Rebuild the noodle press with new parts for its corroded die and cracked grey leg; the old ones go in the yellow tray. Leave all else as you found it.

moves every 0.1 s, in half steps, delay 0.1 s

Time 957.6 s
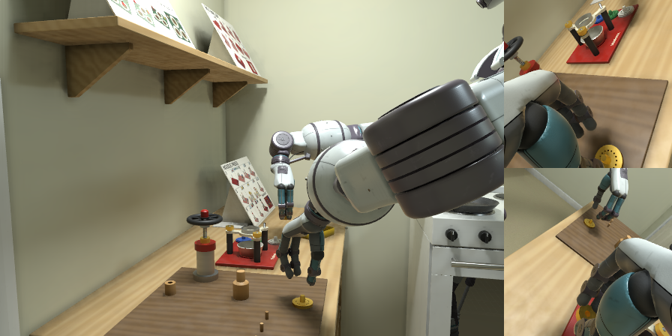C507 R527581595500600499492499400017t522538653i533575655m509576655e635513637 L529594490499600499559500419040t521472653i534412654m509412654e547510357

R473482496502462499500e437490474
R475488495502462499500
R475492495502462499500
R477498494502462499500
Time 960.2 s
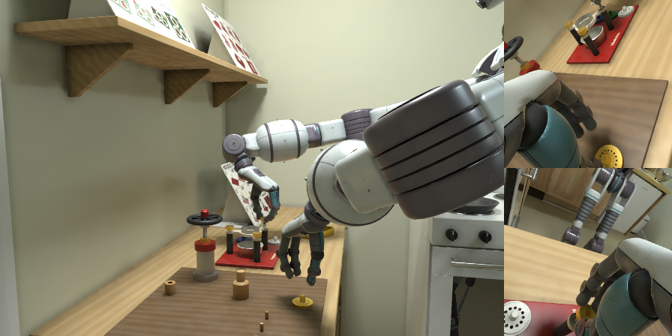C507 R510583592500600500579500438016t521538653i534574654m508576655e593510610 L529594490499600499559500419040t521472653i534412654m509412654e547510357

R500502500
R500504500
hold
R500502500
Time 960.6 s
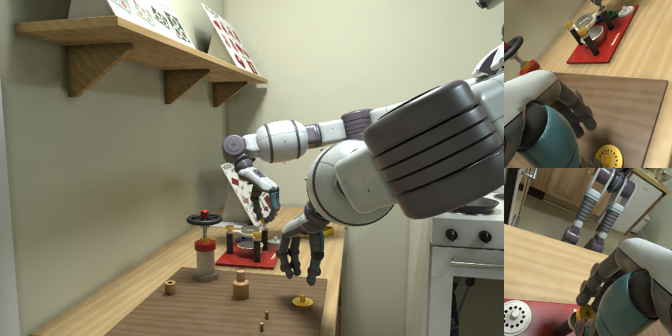C507 R510584592500600500579500438016t521538653i534574654m508576655e593510610 L529594490499600499559500419040t521472653i534412654m509412654e547510357

R500502500
R500504500
R500504500
R500504500
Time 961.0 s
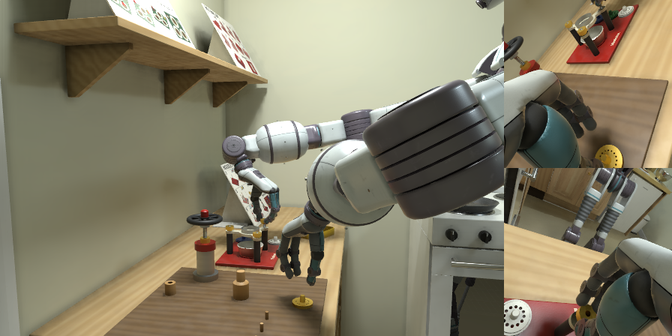C507 R510584592500600500579500438016t521538653i534574654m508576655e593510610 L529594490499600499559500419040t521472653i534412654m509412654e547510357

R500504500
R500504500t501514497i498494498m500492497
R500504500
R500504500
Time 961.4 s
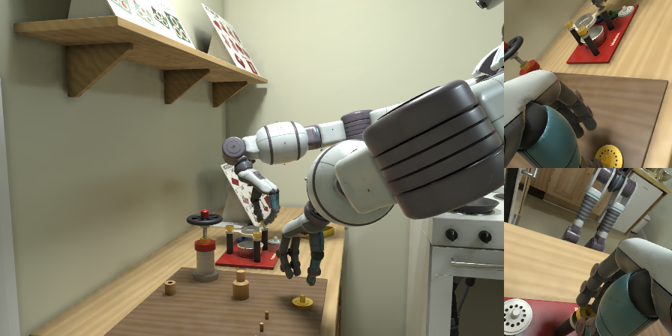C507 R510585592500600500579500438013t521540653i533573654m508574654e593511610 L529594490499600499559500419040t521472653i534412654m509412654e547510357

R500504500
R500504500
hold
R500502500
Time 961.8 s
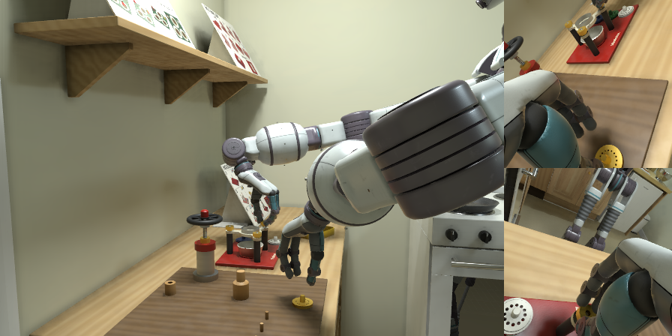C507 R510586592500600500579500438013t521540653i533573654m508574654e593511610 L529594490499600499559500419040t521472653i534412654m509412654e547510357

R500504500
hold
R500500500
hold
hold
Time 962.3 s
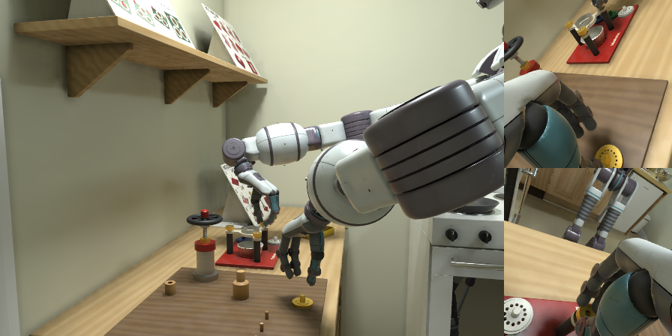C507 R510586592500600500579500438013t521540653i533573654m508574654e593511610 L529594490499600499559500419040t521472653i534412654m509412654e547510357

hold
hold
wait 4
R500502500499510498500
R500502500499526498500
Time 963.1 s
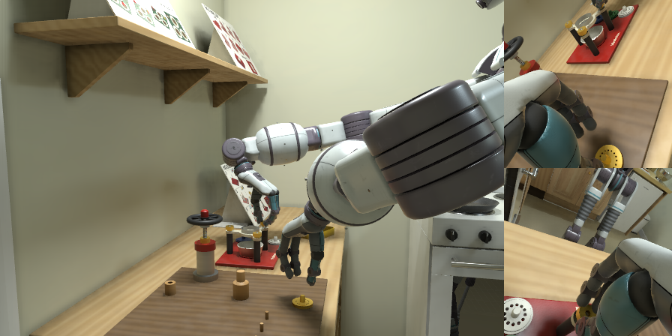C507 R510586592500600500578500438013t521540653i533573654m509574654e593511610 L529594490499600499559500419040t521472653i534412654m509412654e547510357

R502502499500546500500
R502502499501560502500
R502502499500566500500
R502500499498568501500
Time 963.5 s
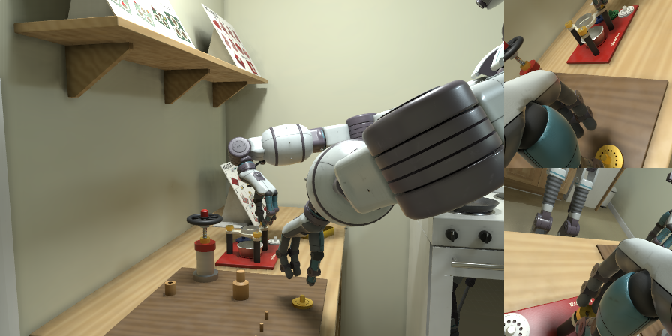C507 R510586592501600501546500411013t521540653i533573654m509574654e601515616 L529594490499600499559500419040t521472653i534412654m509412654e547510357

R502500499498570501500
R502502499498570501500
R502502499499570503500
R502502499499570503500t501513496i500496499
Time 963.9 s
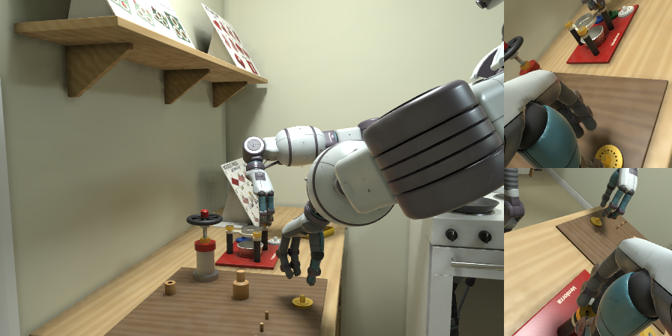C507 R510586592501600501497501400013t521540653i533573654m509574654e615518625 L529594490499600499559500419040t521472653i534412654m509412654e547510357

R502500499499568503500
R502500499498568501500
R502502499499570503500
R504502498499570503500
